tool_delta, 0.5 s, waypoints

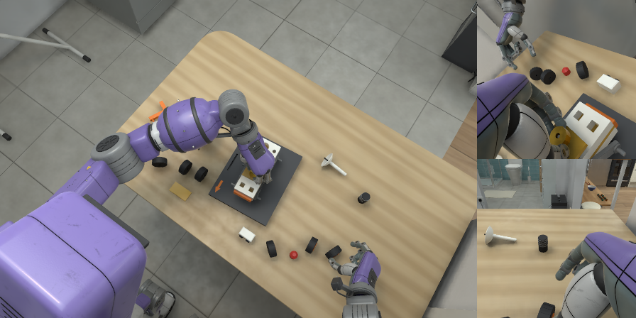R 276 973 96, -29 86 42, 82 0 57, 38, tips 15 11 125, 15 83 126, 6 43 74, -10 40 66. L 45 943 306, -1 100 1, -64 -1 77, 18, tips 14 -31 123, 24 -64 125, 7 -64 125, -10 -40 61. Base. Camera 1058, 0 94 34, 100 0 0

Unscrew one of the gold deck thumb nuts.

R500500500500500500501t500500500i500500500m500500500r500500500 L501499500500501373485t503489497i499505499m499506498r500500496 B500500500
